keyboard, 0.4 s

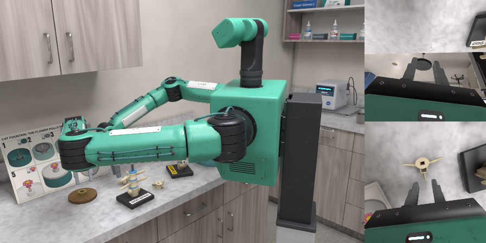R -314 615 1289, 11 99 8, 59 0 -81, 30. L -378 524 1046, 20 89 -41, 90 0 43, 38. Base. Camera 679, -1 28 96, 100 3 0

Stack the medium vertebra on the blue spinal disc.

R> d1 f4 x4
